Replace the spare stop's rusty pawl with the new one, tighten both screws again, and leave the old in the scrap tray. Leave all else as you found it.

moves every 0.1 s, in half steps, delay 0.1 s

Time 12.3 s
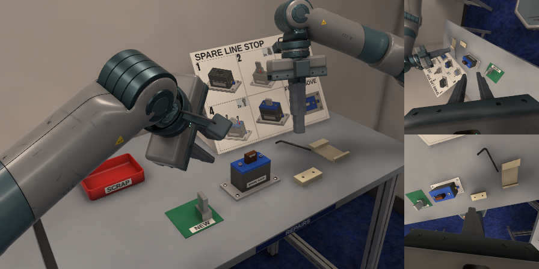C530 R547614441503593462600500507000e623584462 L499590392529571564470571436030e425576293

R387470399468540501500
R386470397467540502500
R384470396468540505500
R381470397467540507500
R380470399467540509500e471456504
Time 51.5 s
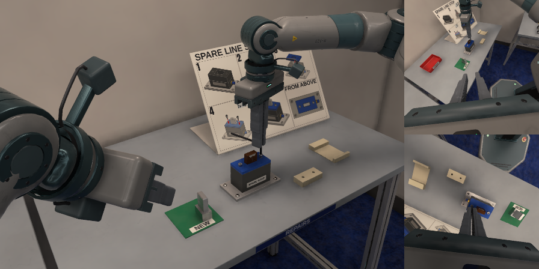C530 R529623445500600501449501414004e611564462 L481582350530571564591500458024e422579247

R500484493500442500500
R501478498500518500500
R504480501500584500500
R505488503500624500500e506490499
R507496504500644500500e508488498
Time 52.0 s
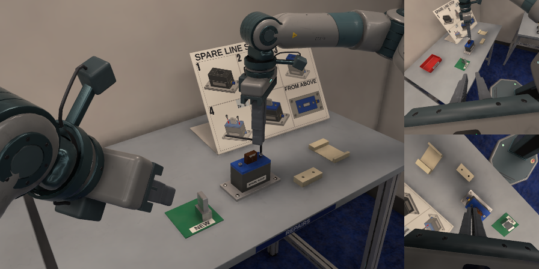C530 R529620445500600501442501418004e611563462 L481581350530571564591500458024e422579247

R507498504500650500500e507484497
R508498503500652500500e508490498
R509498501500652500500e507488497
R511498498500652500500e508492498
R509498497500652500500e507488497
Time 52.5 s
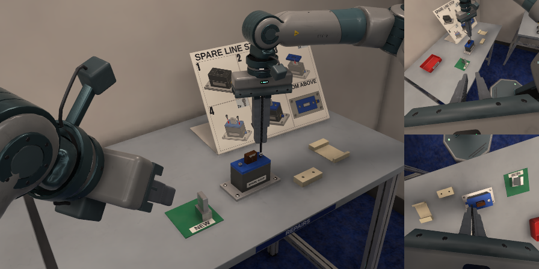C530 R529620445501600500400501510004e612560461 L480582350530571564591500458024e422579247

R508498496502652501500e507488497
R507498493502652501500e504490498
R506498492502652501500e504488498
R506498492500652500500e504488498
R504498491500652500500e499486497
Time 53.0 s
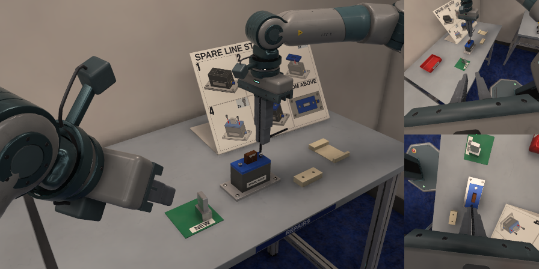C530 R530620445501600500470500595004e614558461 L481581350530571564591500458024e422579247

R501498491500652500500e497488498
R499498490500652500500e495484497
R499498490500652500500e495484497
R498498492500652500500e493482496
R496496492500652500500
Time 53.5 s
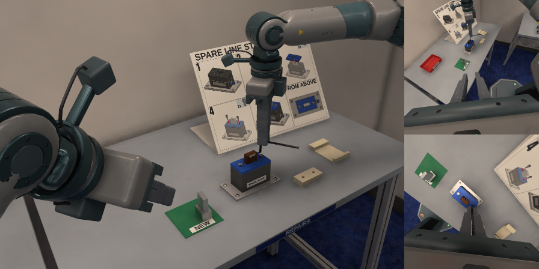C530 R530620444500600499560500580004e614555460 L480582350530571564591500458024e422579247

R494498494500652500500
R493498496500652500500e491482496
R495498497500654500500e489480495
R494498498500654500500
R496498499500648500500
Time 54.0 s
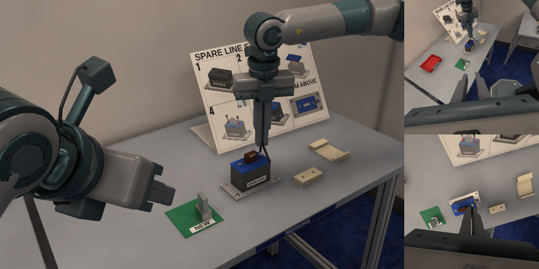C530 R529620444499600499599500485004e613551459 L480581350530571564591500458024e422579247

R494502501500636500500
R496508502500608500500e488488497
R497514501500568500500
R500514500
hold
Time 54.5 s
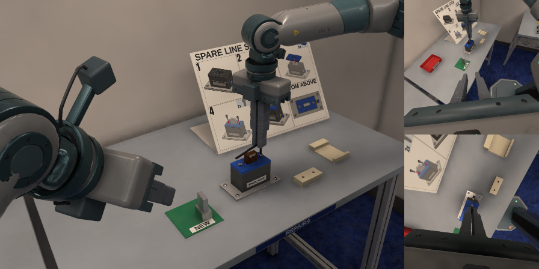C530 R529622444499600500567500426004e612549459 L480582350530571564591500458024e422579247

R501506498
hold
hold
R504500498500454500500
R505500496500406500500
R508500496500364500500e501518506
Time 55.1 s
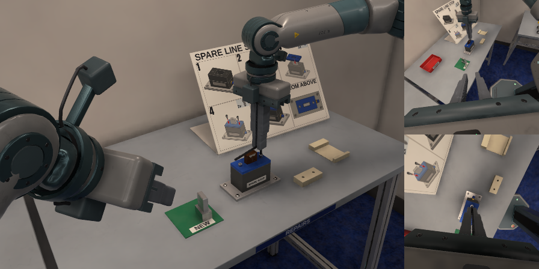C530 R529623444499600500574500432004e612550459 L480582350530571564591500458024e422579247

R509500497500350500500e502516504
R508500498500346500500e507514504
R510500499500346500500
R509500501502346501500
R508500503501346503500
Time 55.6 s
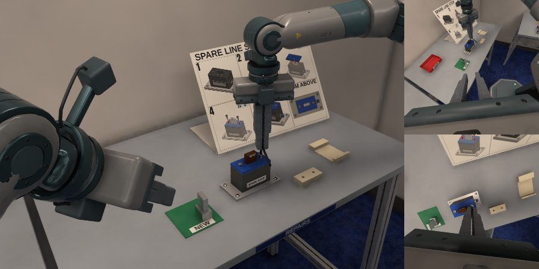C530 R530623444501600499596500528004e613554460 L481581350530571564591500458024e422579247

R507500504499348502500e505516503
R504500505499350502500
R503500507500352500500
R500500507500352500500
R498500506500352500500e499514504
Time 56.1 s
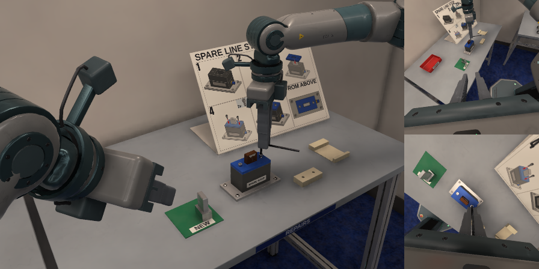C530 R530623445501600500523500597004e614557461 L481582350530571564591500458024e422579247

R498500506499352502500
R497498505499352502500
R495498504499352502500e495516504
R493498503499350502500
R492498502499348502500e493510503
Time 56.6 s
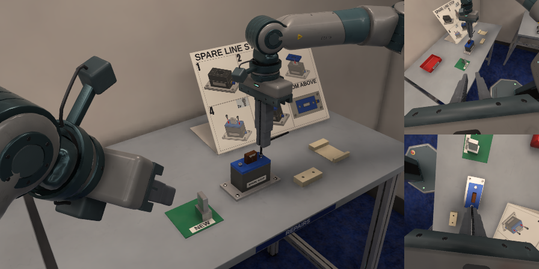C530 R530623445501600500428501570004e614560461 L481582350530571564591500458024e422579247

R491498499499346502500
R492498497500346500500
R491498496500346500500e486510503
R492498494500346500500e486510503
R493498493499346502500e489510502
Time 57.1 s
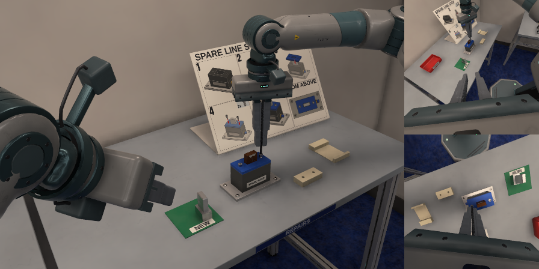C530 R529623446501600501404501471004e612562462 L480582350530571564591500458024e422579247

R494498491499346502500e489510502
R497498491500346500500e489510502
R498494492500382500500e492506502
R499484494500444500500
R501478498500520500500
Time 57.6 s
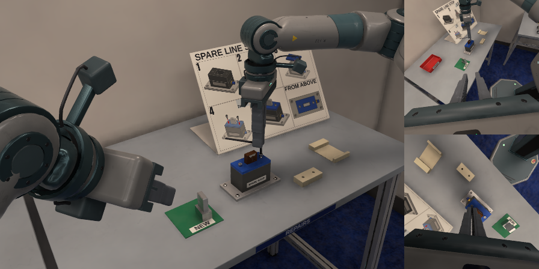C530 R529622445500600501472500404004e611563462 L480582350530571564591500458024e422579247

R503480502500584500500
R505490503500626500500e504488498
R507496504500644500500e504488498
R508498503500650500500e507486497
R509498501500652500500e507488497
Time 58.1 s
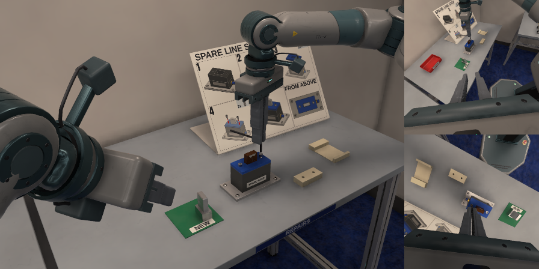C530 R529620445500600501420501439004e611561461 L480582350530571564591500458024e422579247

R510498499500652500500e507488497
R510498499500652500500e507488497
R508496498502652501500e507488497
R508498496502652501500
R507498493502652501500
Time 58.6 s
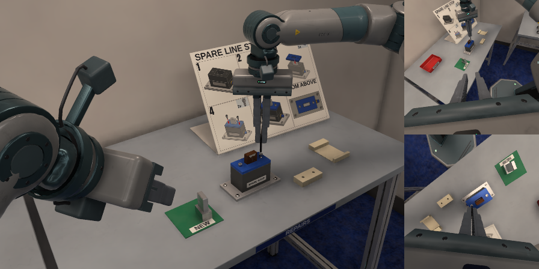C530 R529620445501600500408501540004e613558461 L481582350530571564591500458024e422579247

R508498491500652500500e504488498
R507498490500652500500e502484497
R504498491500654500500e502482497
R502498489500652500500e498484496
R499498490500652500500e495484497
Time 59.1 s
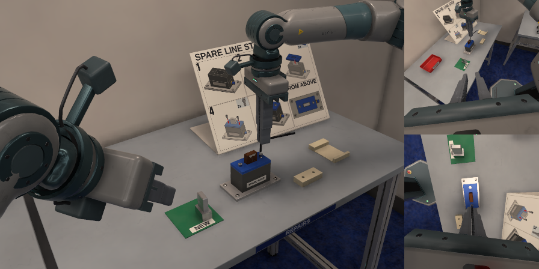C530 R530620445501600500491500600004e614556460 L481582350530571564591500458024e422579247

R498496492500652500500e495484497
R496498492500652500500
R496498492500652500500
R494498494500652500500e489480495
R496498495500654500500e490476493
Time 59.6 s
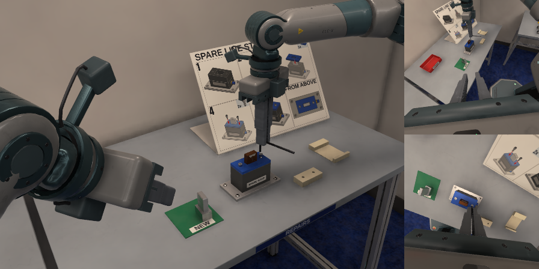C530 R529620444500600499582500557004e613553459 L480582350530571564591500458024e422579247

R495498497500654500500
R494498498500652500500
R493500500501646498500
R493500503501636498500e486482496
R496506502501610498500
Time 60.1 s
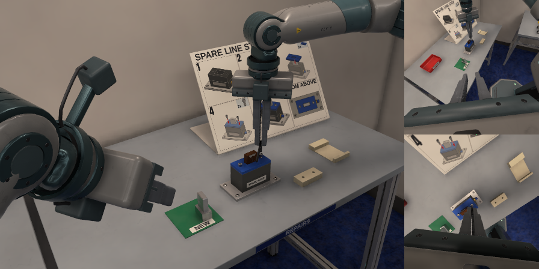C530 R529620444500600499590500457004e612549458 L481582350530571564591500458024e422579247

R499512502500570500500
R501516498
hold
hold
hold
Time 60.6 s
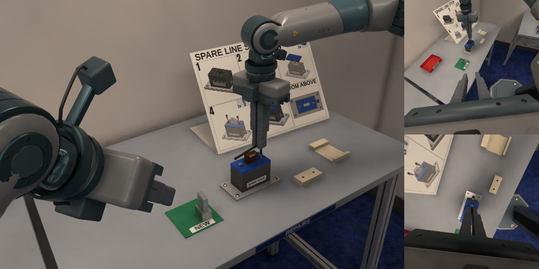C530 R529622444500600500566500425004e612548458 L481582350530571564591500458024e422579247

hold
R502498497500452500500
R505498496500404500500e501510503
R508498496500364500500
R509498497499352502500
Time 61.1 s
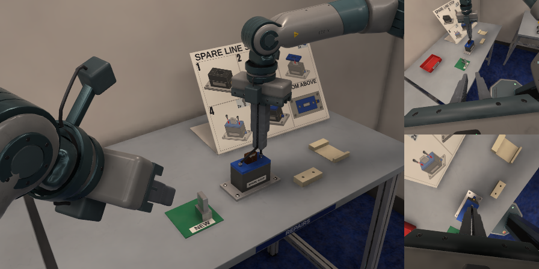C530 R529622444500600499590500457004e612550459 L480582350530571564591500458024e422579247

R508498498499348502500e506520506
R507498500499348502500
R509498501502346501500
R508498503502346501500
R507498504501348503500
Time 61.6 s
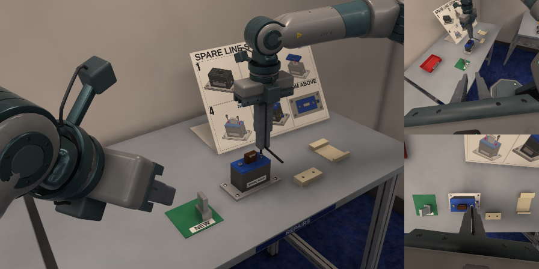C530 R530622444501600499582500558004e613554460 L481581350530571564591500458024e422579247

R504498505499350502500
R503498507499352502500
R501498506500354500500e498514503
R498498506502354501500
R497498505501354503500
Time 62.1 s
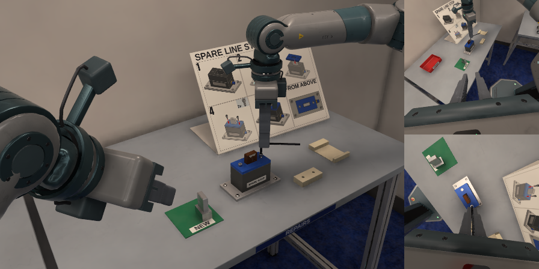C530 R530622445501600500492500600004e614558461 L481582350530571564591500458024e422579247

R497498505499352502500e493512503
R494498506499350502500
R493498503499350502500
R492498502500348500500e491510503
R491498499500348500500
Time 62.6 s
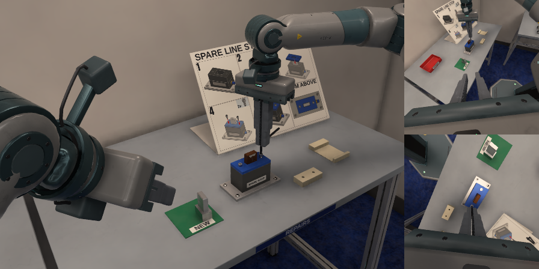C530 R530622446501600500410500544004e613561461 L481582350530571564591500458024e422579247

R491498496500346500500
R491500496500346500500e486512503
R492500494499346502500e489510502
R493498493499346502500e487506501
R494498491500346500500
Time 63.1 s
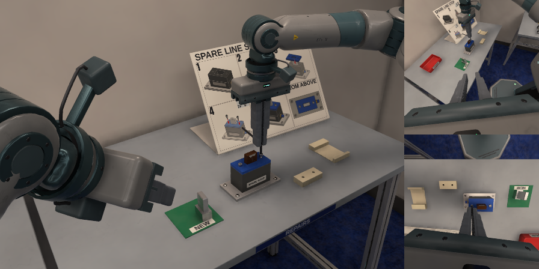C530 R529622445500600501419500442004e612562462 L481581350530571564591500458024e422579247

R495498489500346500500
R498494492500382500500
R501482496500444500500
R501478498499520502500
R503480502500584500500e499484497
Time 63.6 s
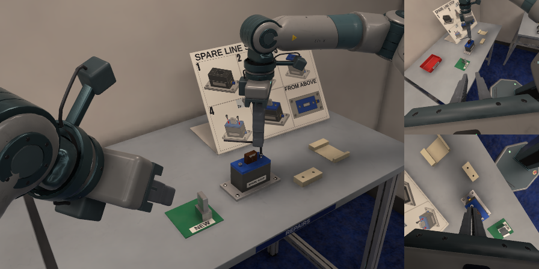C530 R528621445500600500471500404004e610564462 L480582350530571564591500458024e422579247

R505490503500626500500e502482497
R507496504500644500500e507484497
R508498503500650500500e507486497
R511498502500652500500e507488497
R509498501500652500500e507488497
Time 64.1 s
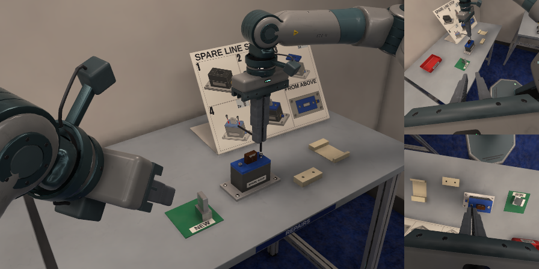C530 R529620445500600501406500467004e612560461 L480582350530571564591500458024e422579247

R510496499500652500500
R509496497500652500500
R509498494500652500500
R507498493500652500500e507486497
R506498492502652501500e502484497
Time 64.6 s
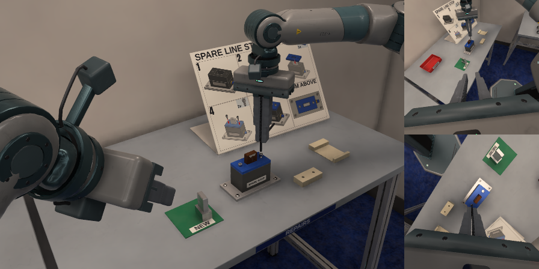C530 R529620445501600500425501567004e614559461 L480582350530571564591500458024e422579247

R506498492502652501500e501482496
R504498491500654500500e499486497
R501498491500654500500e498482496
R499498490500652500500
R498498492500652500500
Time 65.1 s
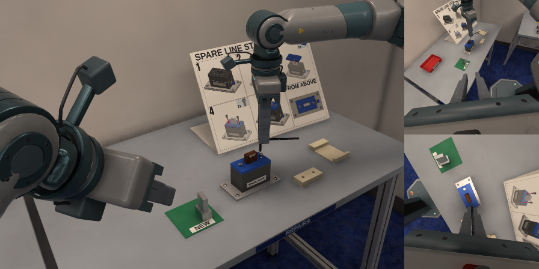C530 R530620445501600499522500597004e614555460 L481582350530571564591500458024e422579247

R497498491500652500500
R496498492500652500500e491482496
R494498494500652500500e489478495
R493496496500652500500e490474493
R495498497500652500500
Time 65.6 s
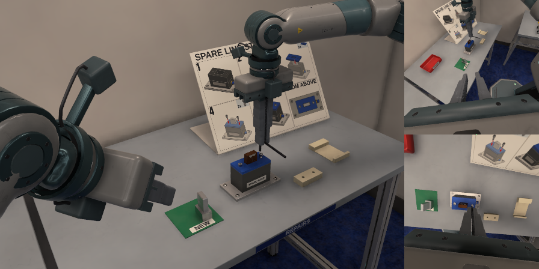C530 R529620444500600499596500528004e613551459 L480581350530571564591500458024e422579247

R494498498500652500500
R496500499501648498500
R494502501500636500500e489484495
R496506502500610500500
R499512502500570500500
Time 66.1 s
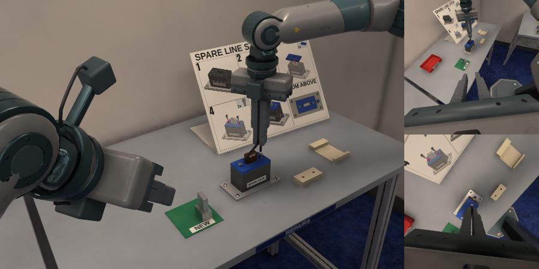C530 R529620444499600500577500436004e612548458 L480582350530571564591500458024e422579247

R500514500
R501510498
hold
hold
hold
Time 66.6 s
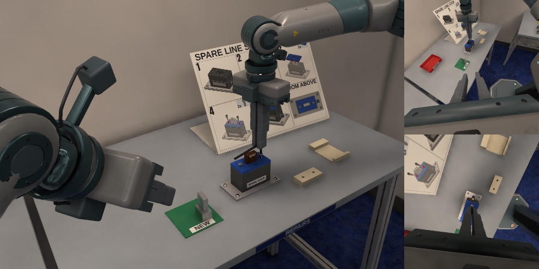C530 R529622444500600500566500425004e612548458 L480582350530571564591500458024e422579247

R502498497500452500500
R505498496500404500500
R508500496500362500500e501516506
R508500496499350502500e504516505
R508500498499346502500e507516504
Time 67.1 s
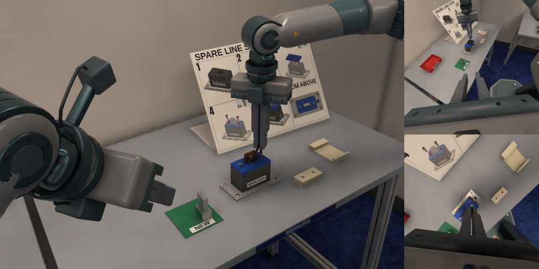C530 R529622444500600499597500477004e612551459 L481581350530571564591500458024e422579247

R508498498499354502500
R506490499
R503478499502458501500
R499460497502496501500
R494448494502512501500
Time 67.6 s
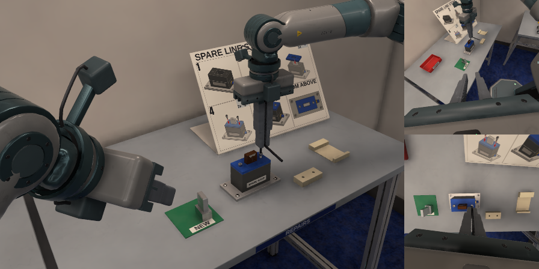C530 R529620444500600499593500537004e613552459 L480582350530571564591500458024e422579247

R476452482500544500500
R455466470500580500500e445458490
R434482458500612500500e422452487
R426492456500622500500e415454484
R437508461500604500500e427470487
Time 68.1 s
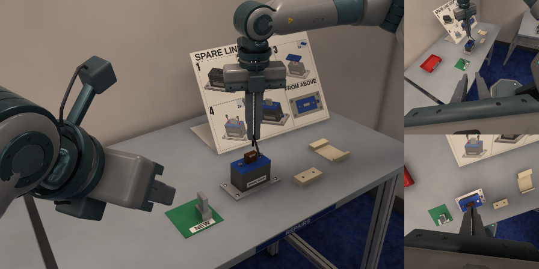C530 R521614439500600500599500485004e603544457 L480582350530571564591500458024e422579247

R455518470500574500500
R478520483499542502500
hold
hold
hold
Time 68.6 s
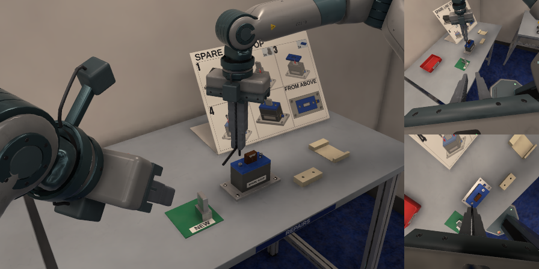C530 R515616435499600499588500453004e597542456 L480582350530571564591500458024e422579247

hold
hold
R502512501
R502524504
R502530504
R502526501
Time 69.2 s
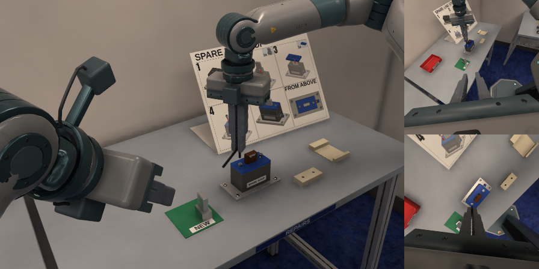C530 R515619436500600499588500453004e597544457 L480582350530571564591500458024e422579247

hold
R503506499
hold
hold
hold
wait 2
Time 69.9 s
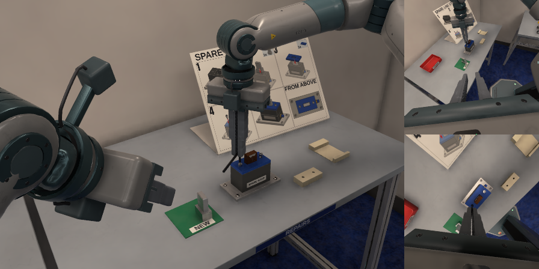C530 R515622436499600499588500453004e597545457 L480582350530571564591500458024e422579247

hold
R503500499
R504504498
R504506498
R504508498
R501508498
R501508498
R503508499
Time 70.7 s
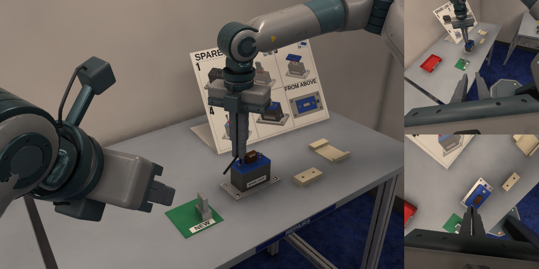C530 R515623436499600499588500453004e597546458 L480582350530571564591500458024e422579247

hold
hold
R506502499501454498500
R508502498501406498500e499514504
R511502498500366500500
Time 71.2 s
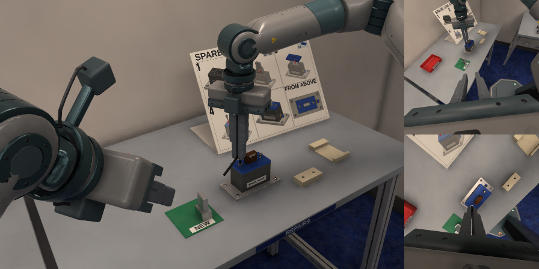C530 R516623436499600499593500462004e597547458 L480582350530571564591500458024e422579247

R512502501500352500500
R511502502500346500500e506524509
R511502505500346500500e503522507
R508502506500346500500e506520506
R507502507500346500500e503524507
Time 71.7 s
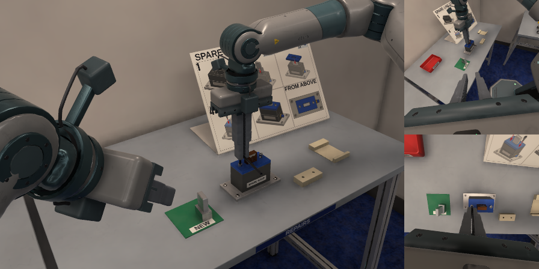C530 R516623436500600499574500568004e599551459 L480582350530571564591500458024e422579247

R506502509500346500500e503524507
R504502508500346500500e500526507
R502502508500346500500e500524507
R499502509500346500500
R497502508500346500500
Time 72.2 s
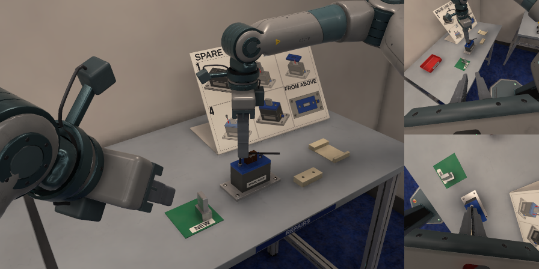C530 R516623437501600500476500597004e599555460 L481581350530571564591500458024e422579247

R497502508500346500500e495520504
R496502507499346502500e493518503
R495502504499346502500e492514502
R493502503500346500500
R493502500502346501500
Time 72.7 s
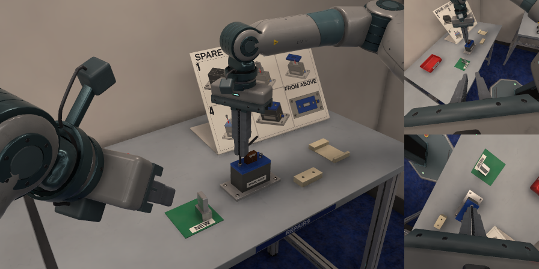C530 R516623437500600500407500536004e598558461 L480582350530571564591500458024e422579247

R492502497500346500500
R493502496500346500500e484516502
R494502494500346500500e487512501
R496502492500346500500
R497502491500346500500
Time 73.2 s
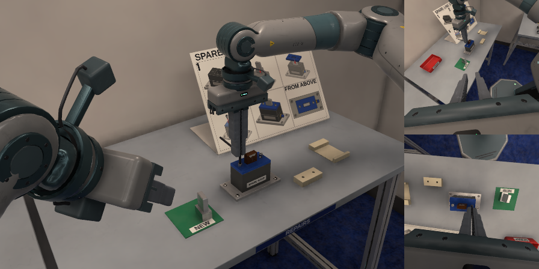C530 R515623437500600501423500436004e596561461 L480582350530571564591500458024e422579247

R499500490500358500500
R502490494500412500500
R502482497500480500500e498492499
R503480502500554500500e499482497
R504484505500606500500e501476496
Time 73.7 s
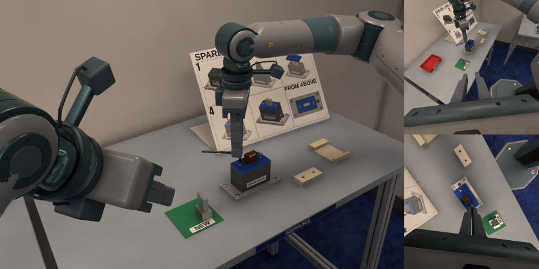C530 R515622437499600500478500403004e595562462 L480582350530571564591500458024e422579247

R506492506500636500500
R506498506500648500500
R508498506500650500500
R511498502500652500500e508486498
R512498501500652500500e511484498
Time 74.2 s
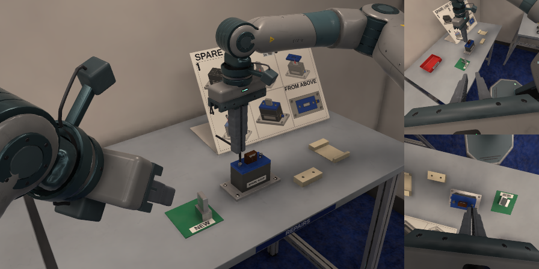C530 R515621437500600501408501460004e597559461 L480582350530571564591500458024e422579247

R511496498500652500500e509480497
R509498497500652500500e511484498
R511498495500652500500e507484497
R509498494502652501500e507484497
R508498491502652501500e505482496
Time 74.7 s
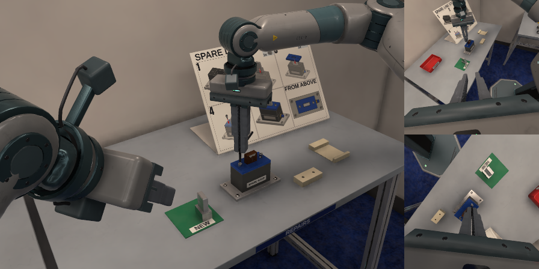C530 R516621437501600500421501561004e599555460 L480581350530571564591500458024e422579247

R507498490502652501500e501482496
R504498491500654500500e501482496
R502498489500654500500e496480495
R499498490500652500500e494480494
R499498490500652500500e493478493
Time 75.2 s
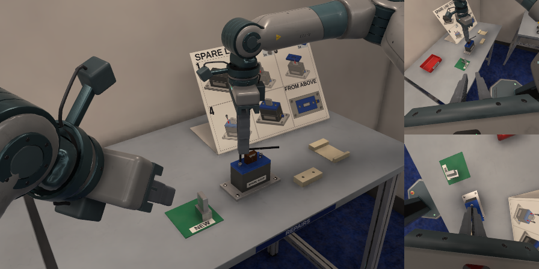C530 R517621437501600500515500599004e599551459 L480582350530571564591500458024e422579247

R497498491500652500500e493478493
R494496491500652500500e488476492
R494498494500652500500e487476491
R492498497500652500500e487476491
R492498497500652500500e488474489
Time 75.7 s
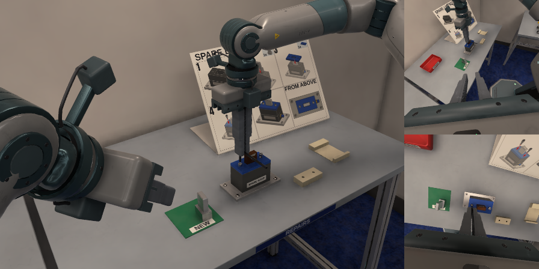C530 R516621436500600499594500535004e598546458 L480581350530571564591500458024e422579247

R493498500500652500500
R493500500500642500500
R494502501500626500500
R497510501500588500500
R500516500500550500500
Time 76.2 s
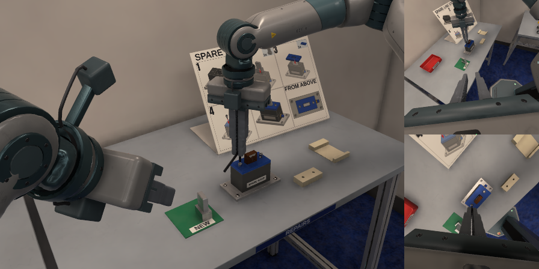C530 R515621436499600499581500441004e597542456 L480582350530571564591500458024e422579247

hold
R501508498
hold
hold
R504500498500452500500
